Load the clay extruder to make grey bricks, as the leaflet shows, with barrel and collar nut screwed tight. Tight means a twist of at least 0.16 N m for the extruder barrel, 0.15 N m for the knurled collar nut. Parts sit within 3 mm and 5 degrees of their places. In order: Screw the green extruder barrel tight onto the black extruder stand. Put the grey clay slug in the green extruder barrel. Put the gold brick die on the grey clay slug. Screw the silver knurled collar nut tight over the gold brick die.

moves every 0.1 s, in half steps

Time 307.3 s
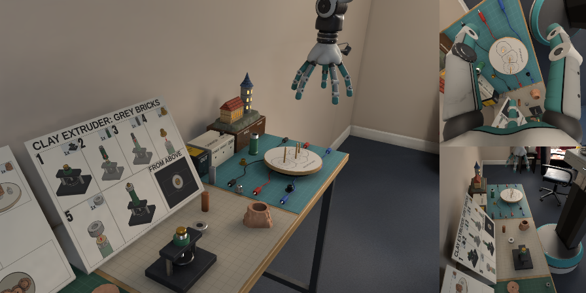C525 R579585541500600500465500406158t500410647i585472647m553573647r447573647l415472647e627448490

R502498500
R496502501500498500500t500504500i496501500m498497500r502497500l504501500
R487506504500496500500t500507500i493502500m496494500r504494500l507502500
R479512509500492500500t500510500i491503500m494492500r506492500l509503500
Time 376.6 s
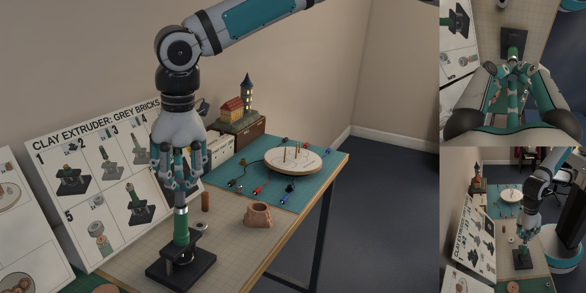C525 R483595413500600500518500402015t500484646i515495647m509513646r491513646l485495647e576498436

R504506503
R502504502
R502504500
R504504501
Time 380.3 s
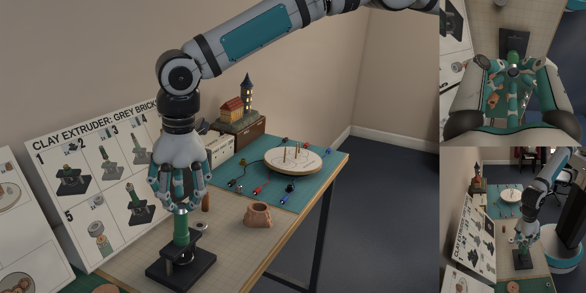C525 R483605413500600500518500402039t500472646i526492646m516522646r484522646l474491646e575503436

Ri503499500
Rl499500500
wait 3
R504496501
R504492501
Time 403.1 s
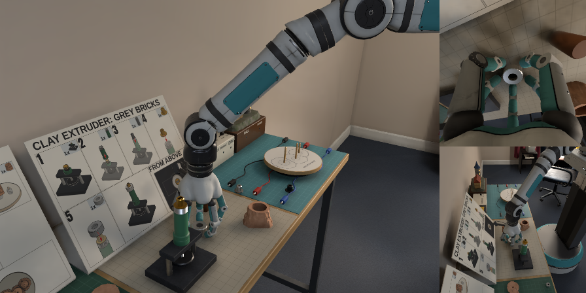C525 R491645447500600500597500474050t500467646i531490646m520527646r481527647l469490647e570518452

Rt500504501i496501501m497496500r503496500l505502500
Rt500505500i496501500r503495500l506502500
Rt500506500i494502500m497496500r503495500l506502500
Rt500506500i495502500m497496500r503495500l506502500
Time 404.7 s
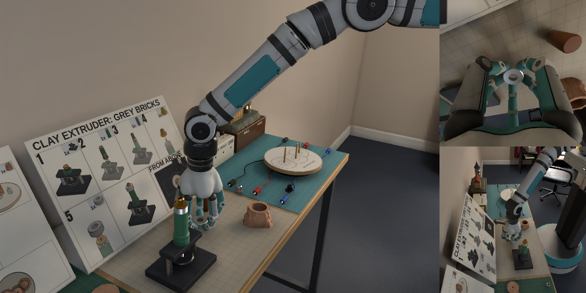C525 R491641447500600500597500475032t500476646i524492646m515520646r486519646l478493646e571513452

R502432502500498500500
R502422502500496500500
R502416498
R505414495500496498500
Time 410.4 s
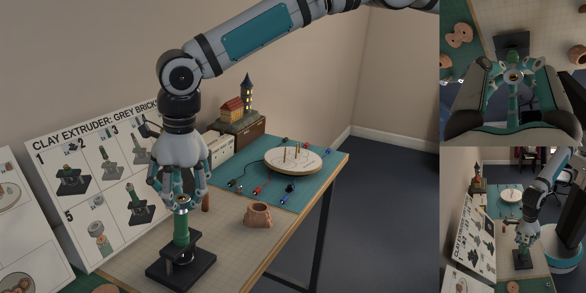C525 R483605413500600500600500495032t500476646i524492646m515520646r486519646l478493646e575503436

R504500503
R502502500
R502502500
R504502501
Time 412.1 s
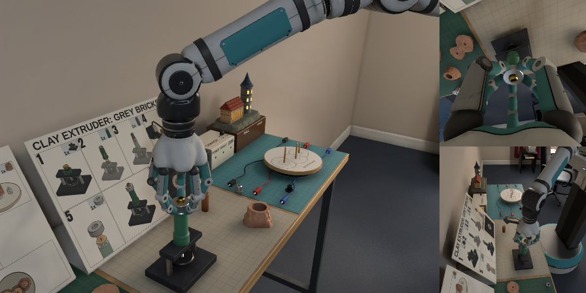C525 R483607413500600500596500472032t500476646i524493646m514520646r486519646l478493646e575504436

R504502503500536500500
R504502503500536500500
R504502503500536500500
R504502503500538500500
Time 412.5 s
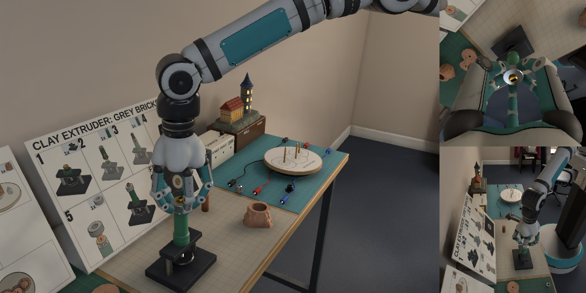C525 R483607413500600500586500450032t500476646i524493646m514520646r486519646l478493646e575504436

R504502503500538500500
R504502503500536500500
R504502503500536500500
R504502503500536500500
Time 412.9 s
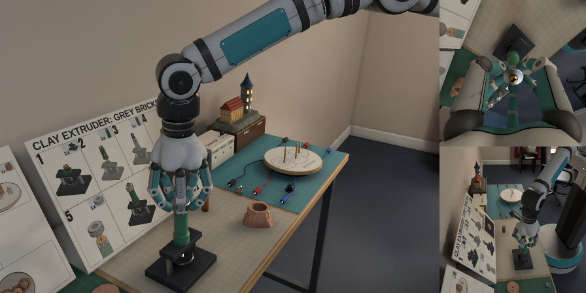C525 R483607413500600500566500425032t500476646i524493646m514520646r486519646l478493646e575505436

R504502503500538500500
R504502503500534500500i483505491m489484490r511486491
R504502503500520500500
R504502503500508500500
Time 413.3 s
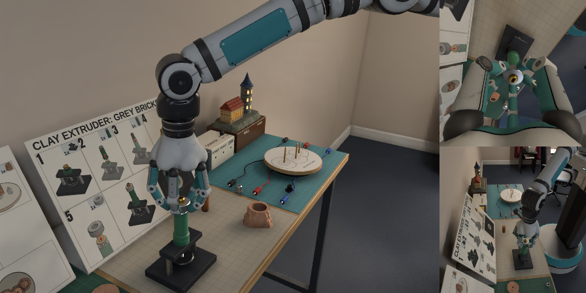C525 R483607413500600500548500412032t500476646i524492646m515520646r486519646l478493646e575505436

hold
hold
R504502503500516500500
R504504503500534500500
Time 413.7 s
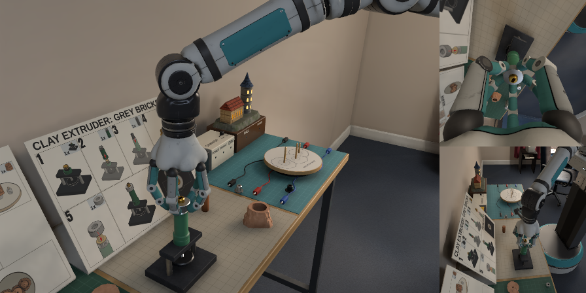C525 R483607413500600500546500411032t500476646i524492646m515520646r486519646l478493646e575505436

R504504503500552500500
R504504503500568500500
R504502503500574500500
R504502503500576500500
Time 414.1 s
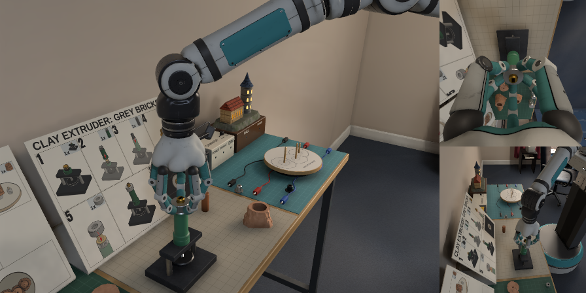C525 R483607413500600500497500400032t500476646i524492646m515520646r486519646l478493646e575505436

R504502503500576500500
R506502503500576500500
R504502503500578500500
R504502503500578500500
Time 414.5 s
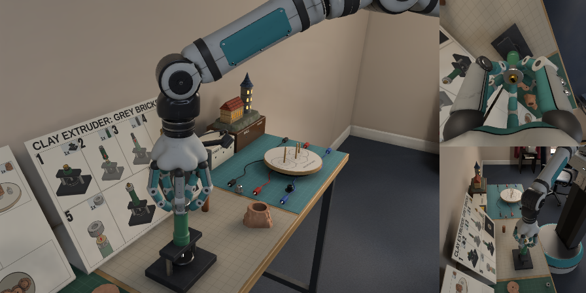C525 R483607413500600500443500418032t500476646i524492646m515520646r487519646l478493646e575505436

R504502503500576500500t500512495i483507492m488485490r510485491l517505491
R504502503500570500500
R504502501500544500500
R504502501500516500500
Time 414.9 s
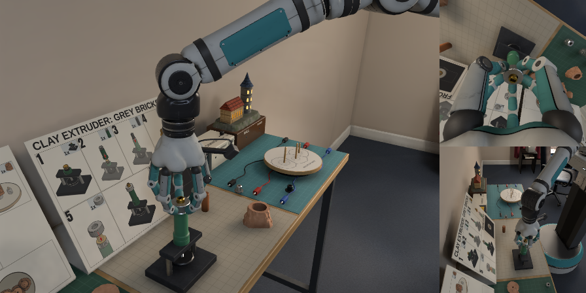C525 R483607413500600500413500452032t500476646i524492646m515520646r486519646l478493646e575505436

hold
hold
R506502501500516500500
R506502501500534500500
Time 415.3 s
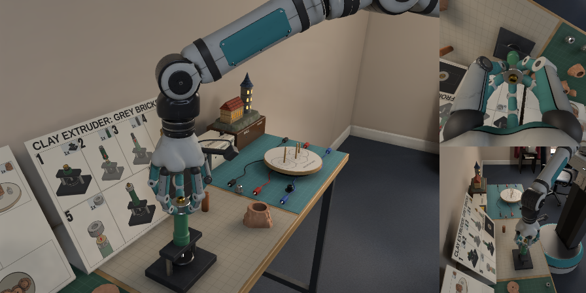C525 R483607413500600500410500456032t500476646i524492646m514520646r486519646l478492646e575505436

R506502501500552502500
R506502501500568502500
R506502501500576500500
R504502501500576500500
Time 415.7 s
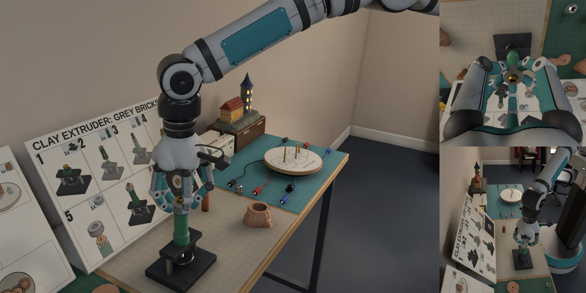C525 R483607413500600500400500498032t500476646i524493646m514520646r486519646l478492646e575504436

R506502501500576500500
R506502501500576500500t500512494m490484490l517507491
R506502501500576500500
R504502501500576500500
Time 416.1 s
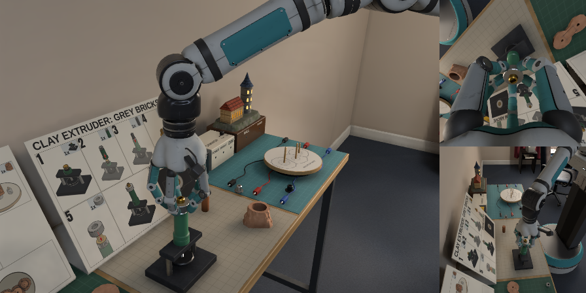C525 R483607413500600501419500559032t500476646i524493646m515520646r486519646l478493646e575504436

R504502501500576500500
R504504503500572500500
R504504503500546502500
hold
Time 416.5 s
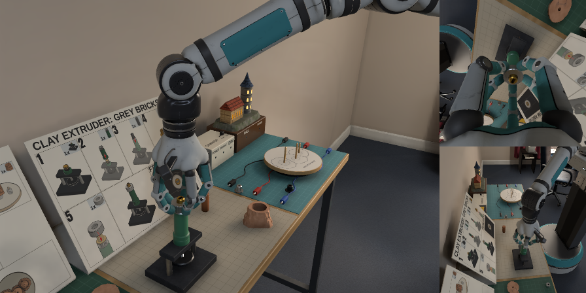C525 R483607413500600500455500589032t500476646i524492646m515520646r486519646l478493646e575504436

R504502501500502500500
hold
hold
R504502501500514500500
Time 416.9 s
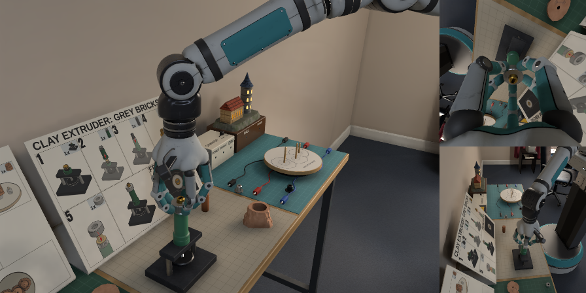C525 R483607413500600500456500590032t500476646i524492646m515520646r486519646l478493646e575504436

R504504499500534500500
R504502499500554500500
R504502501500568500500
R504502501500574500500
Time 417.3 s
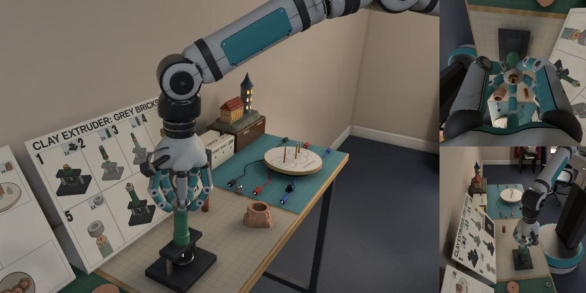C525 R483607413500600500492500600032t500476646i524492646m515520646r486519646l478493646e575504436

R504502501500576500500
R504502501500576500500
R504502501500576500500
R504502501500576500500
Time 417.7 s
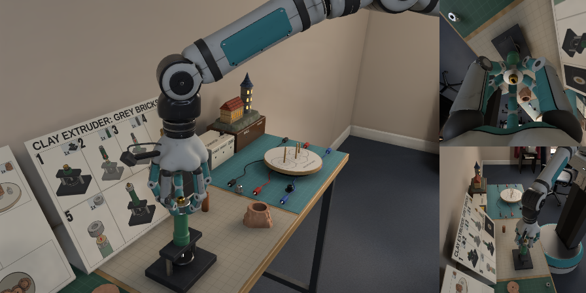C525 R483607413500600500548500588032t500476646i524492646m515520646r486519646l478493646e575504436

R504502501500578500500
R504502501500578500500
R504502501500570500500
R504502503500544500500
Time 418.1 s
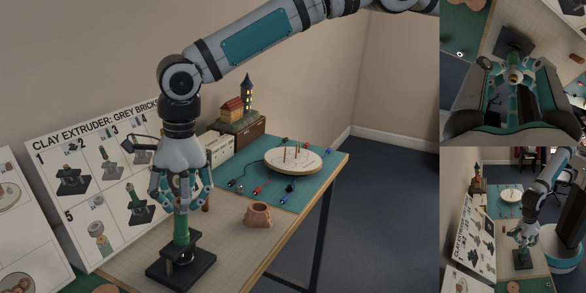C525 R483607412500600500584500554032t500476646i524492646m515520646r486519646l478493646e575504436

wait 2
Ri483506491m488485490
Rt500509496i487504494m491489493r508489494l513505494
Rt500503499i495502498m497496498r503496498l505502498
R504500503t500499500i501500500m501500500r500501500l499500500
hold
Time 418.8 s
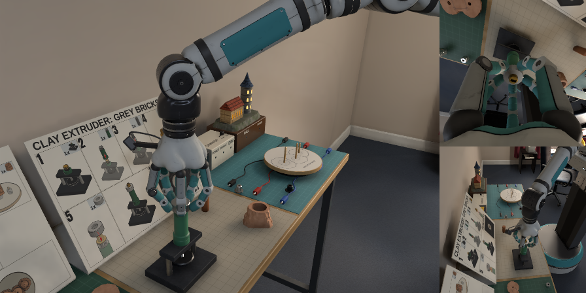C525 R483607413500600500590500543034t500475647i525492646m515521646r485520646l477493647e575504436

R504500503500494500500t500499500i501500500m501500500r500500499
R504500503500458500500i501500500m501500500r500500499l500500499
R504500503500418500500t500497500i503499500m502502500r499502500l498499500
R504498503500402500500t500493500i506498500m504506500r496506500l492498500
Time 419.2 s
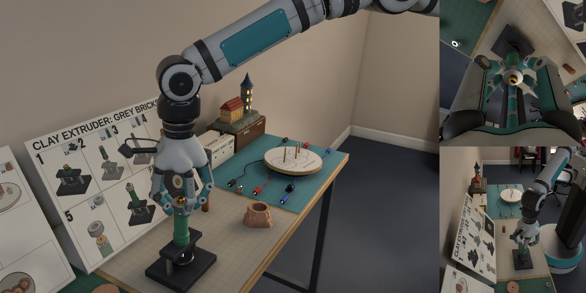C525 R483607413500600500566500575039t500472647i527492647m517522646r484522646l475492647e575504436

R504498503500400500500i505498500r496507500l491497500
R504496503500398500500m502503500r497504500l494498500
R504496501500398500500l498499500
R504496501500400500500
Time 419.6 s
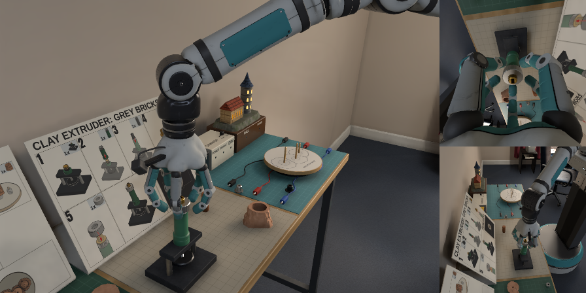C525 R483607413500600500504500600050t500467647i531490647m520527646r481527646l468489647e575504436

R504498501500400500500
R504498501500398500500
R504498501500398500500
R502498500500400500500
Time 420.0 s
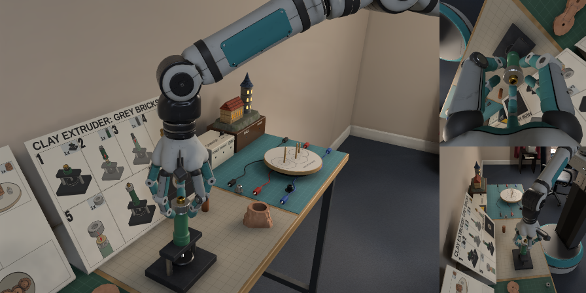C525 R483607413500600501426500567050t500467647i531490647m520527646r481527646l468489647e575504436

R502498502500400500500
R504496503500398500500
R504496503500398500500
R504496501500400500500
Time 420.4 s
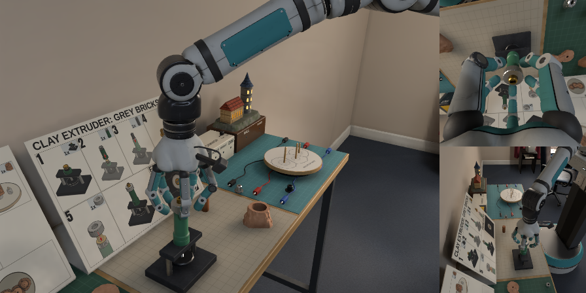C525 R483607413500600501400500497050t500467647i531490647m520527646r481527646l468489647e575504436

R502498500500400500500
R502498502500400500500
R504498503500400498500
R504498503500398500500
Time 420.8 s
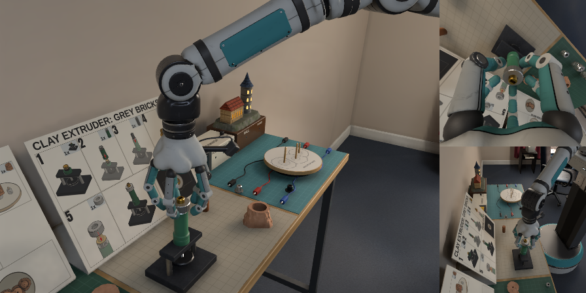C525 R483607413500600500430500428050t500467647i531490647m520527646r481527646l468489647e575504436

R504498501500398500500
R504496501500400500500
R504496501500400500500
R504498503500398500500
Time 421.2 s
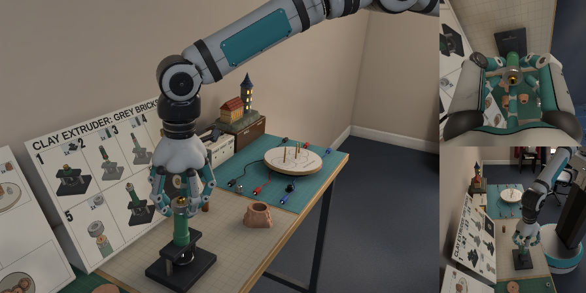C525 R483607413500600500500500400050t500467647i531490647m520527646r481527646l468489647e575504436

R504498503500398500500
R504496501500400500500
R504496501500400500500
R502496500500400500500
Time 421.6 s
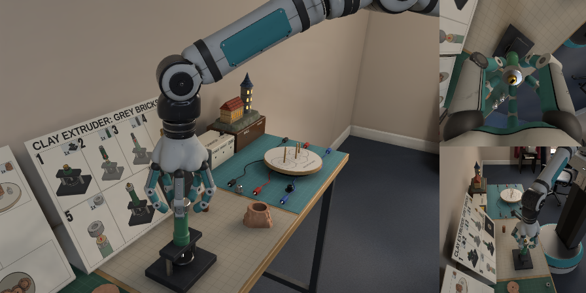C525 R483607413500600500570500429050t500467647i531490647m520527646r481527646l468489647e575504436

R502498502500400500500
R504498503500398500500
R504498501500406500500
R502496500500442502500
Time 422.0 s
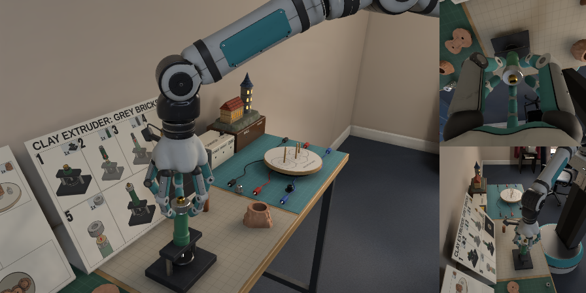C525 R483607413500600501600500491050t500467647i531490647m520527646r481527646l468489647e575505436

hold
R504496503500498500500
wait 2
R504498501t500502500i498500500l502501500
Rt500505500i495501500m498497500r502497500l505502500
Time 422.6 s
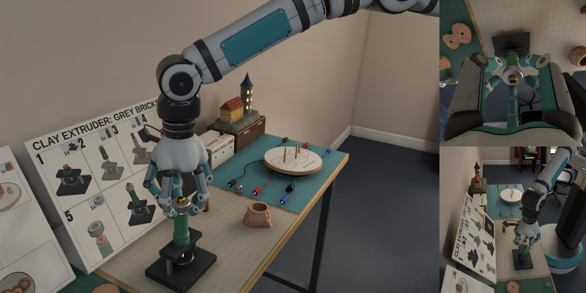C525 R483607413500600501600500495049t500467647i531490647m520527646r481527646l468490647e575504436

Rt500505500
Rt500505500i495502500m498497501l505502500
Rt500505500i495502500m497497500r502497500l505502500
Rt500505500i495502500m497496500r502497501l505502500
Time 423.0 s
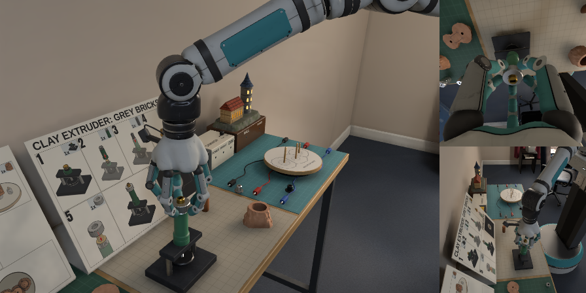C525 R483607413500600501600500495040t500474647i525492647m517523647r483524646l474492647e575504436

Rt500500499i495502500m497496500r502497501l505502500
Rt500499499i500500499m497496500r503496500l501500499
Ri500500499m500499500r504495500
Ri497501499m499498499r501499499l503501499
Rt500506498i490503496m495493496r505494496l510503496
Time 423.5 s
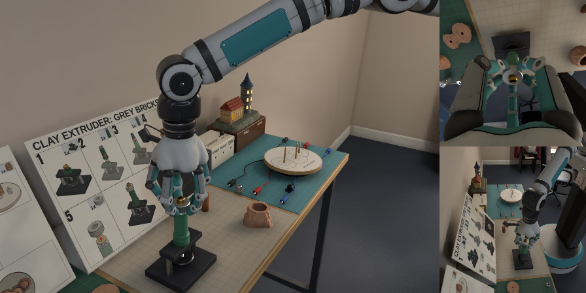C525 R483607413500600501600500495035t500473646i525492647m515520647r485520647l476492647e575504436

Rt500511496i483506493m490488493r509488493l516505493
Rt500513494i480507489m488485490r511485490l520507489
R504498503500502500500
R504498503500514500500
R502496500500532500500i481506490l519506490
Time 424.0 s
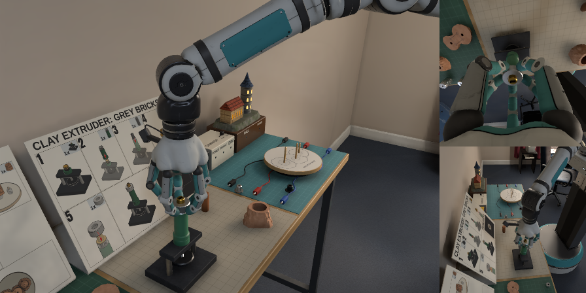C525 R483607413500600501600500490032t500476646i523493646m514519646r486519646l477493646e575504436

R502496500500556500500
R502498500500576502500
R504496501500584502500
R504496501500586500500
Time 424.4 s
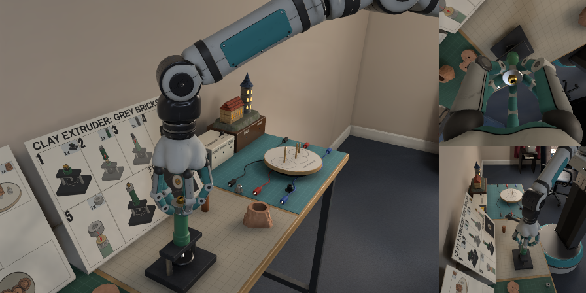C525 R483607413500600501586500448032t500476646i523493646m514519646r486519646l477493646e575504436

R502496500500586500500
R502496500500586502500
R504496503500586502500
R502496502500580500500
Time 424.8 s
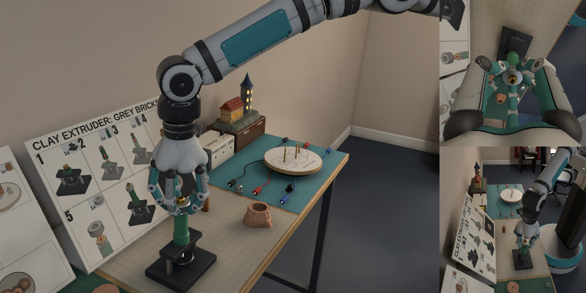C525 R483607413500600501528501404032t500476646i523493646m514519646r486519646l477493646e575504436

R502496502500548500500
R504496503500516500500
hold
hold
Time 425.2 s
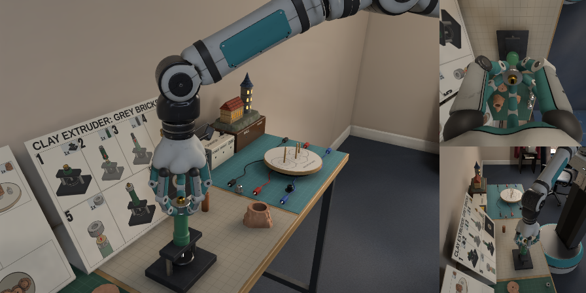C525 R483607413500600501507501400032t500476646i523493646m514519646r486519646l477493646e575505436

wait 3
R504494503
hold
Rm488486492r510486492l520506490
hold
hold
R503496505500516502500
R503496505500534502500
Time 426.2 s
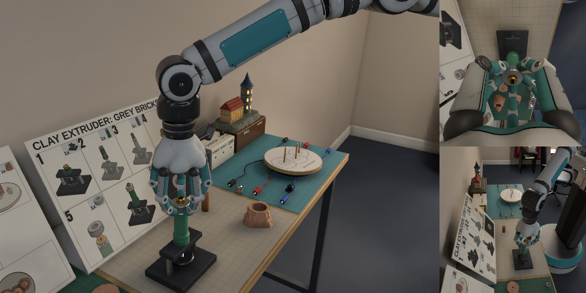C525 R483607413500600500503500400032t500476646i523493646m514520647r486520646l477493647e575504436

R503496505500558500500
R504496503500576500500
R504496503500584500500
R503496505500586500500i480506490m488485491l520507489
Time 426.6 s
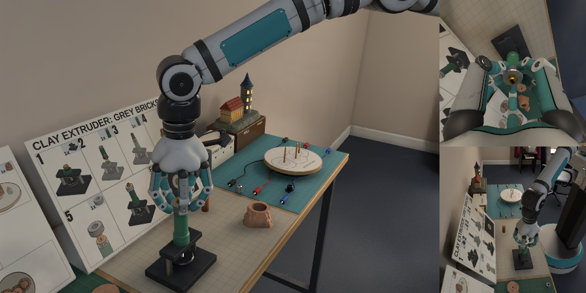C525 R483607413500600500453500412032t500476646i523493646m514520647r486520646l477493647e575504436

R503496505500588500500
R503496505500588500500
R503496505500586500500
R504496503502580500500
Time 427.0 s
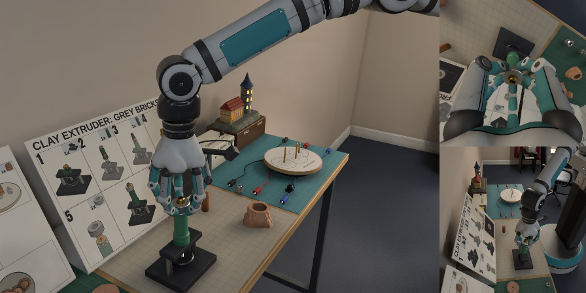C525 R483607413500600500409500459032t500476646i523493647m514520647r486520646l477493647e575504436

R504496503502550500500
R503496505500518500500
hold
hold
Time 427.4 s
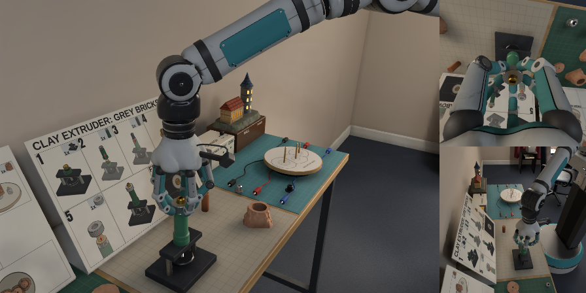C525 R483607413500600500402500480032t500476646i523493647m514520647r486520646l477493647e575504436

R503496505500516500500
R503496505500536500500i480507489m488486491r509485492l520506489
R504496503502558500500
R504496503502576500500
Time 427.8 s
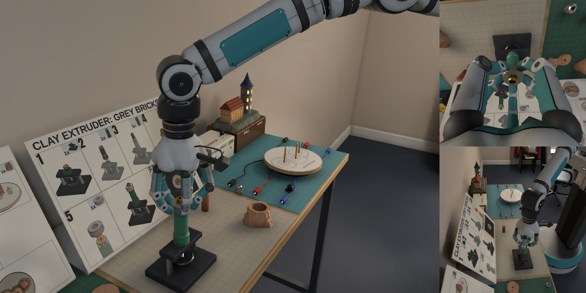C525 R483607413500600500400500499032t500476646i523493647m514520647r486520646l477493647e575504436

R506496503500584500500
R506496503500586500500
R504496503500586500500
R504496503500586500500
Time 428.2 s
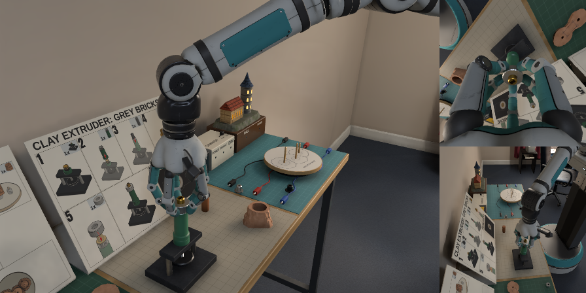C525 R483607413500600500423500564032t500476646i523493647m514520647r486520647l477493647e575504436

R504496503500588500500
R503496505500582500500
R503496505500550500500
R506496503500518500500
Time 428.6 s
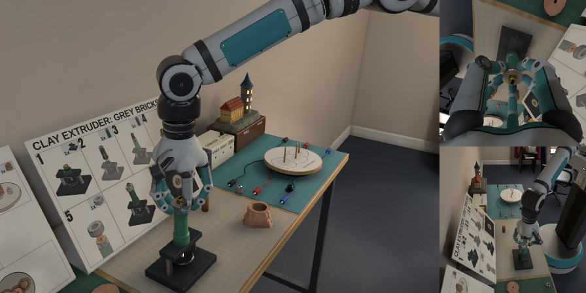C525 R483607413500600500467500595032t500476646i523493647m514519647r486519646l477493647e575504436

Rt500511495i479507488m488486490r509487492l520508488
hold
R504496503500502500500
R506496503500516500500
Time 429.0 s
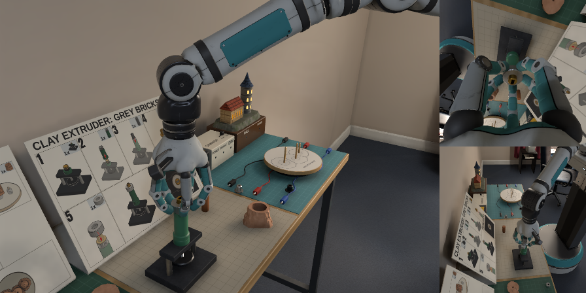C525 R483607413500600500470500595032t500476646i523493647m514519646r486519646l477493647e575504436

R506496503500532500500
R504496503500556500500
R504496503500576500500
R506496503500586500500
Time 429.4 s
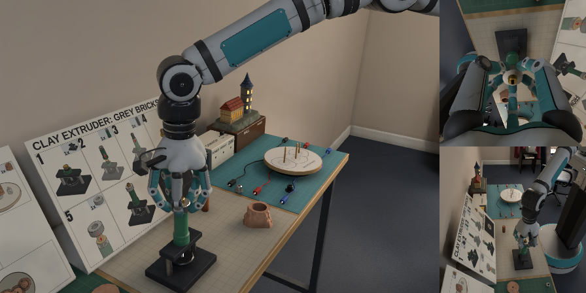C525 R483607413500600500509500600032t500476646i523493647m514519646r486519646l477493647e575504436

R506496503500586500500
R504496503500586500500
R504496503500588500500
R504496503500588500500
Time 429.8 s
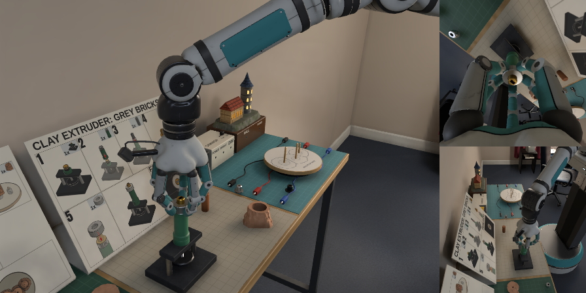C525 R483607413500600500568500573032t500475646i523493647m514519646r486519646l477493647e575504436

R504496503500580500500
R506496503500548500500
R506496503500516500500
hold
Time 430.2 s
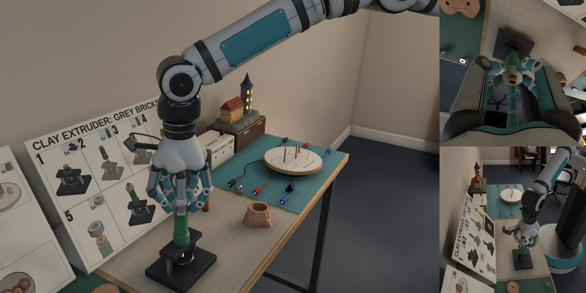C525 R483608413500600500591500542032t500475646i523493647m514519646r485519646l477493647e575504436

hold
Rt500506498i489504495m494493496r505494497l511504495
Rt500501500i499500500m500499500r500499500l501500500
R504494503t500499500i501500500m500501500r500501500l499500500
Rm500501500r500501500
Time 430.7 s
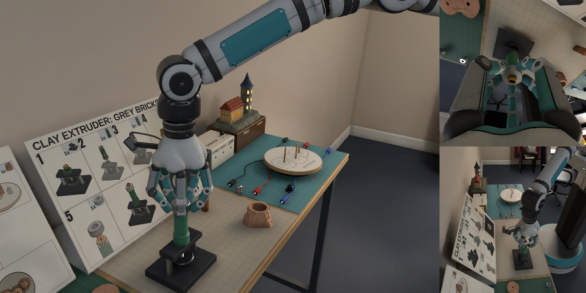C525 R483607413500600500591500542035t500474647i524492647m514520647r484520647l475492647e575504436

Rt500500499i500500499m500501499r500501499l500500499
R504498501t500499499i501500499m501501499l500500499
Rt500495499i505499499m503504499r497504499l496499499
Rt500492500i507498500m505505500r496506500l493498499
Rt500494501m504505501l494498500
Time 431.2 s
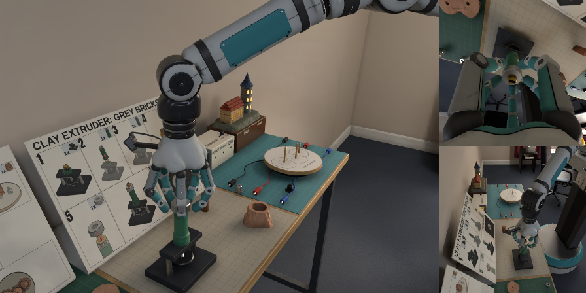C525 R483607413500600500591500542047t500467646i529491646m518525646r481525646l470490646e575504436

Rt500498501l497499500
hold
Rt500501500i501499500
R504496501500478500500
R504496501500436500500
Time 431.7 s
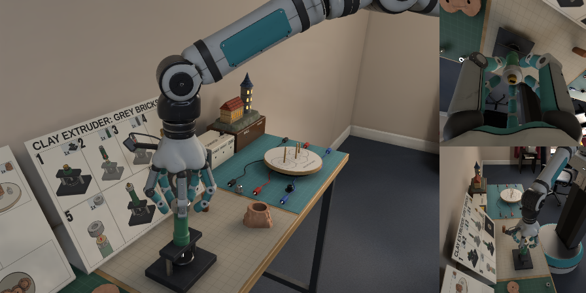C525 R483607413500600500587500548050t500467647i532490647m519527647r480527647l468490646e575504436

R504496501500408500500
R504498503500400500500
R504498503500398500500
R504498503500398500500
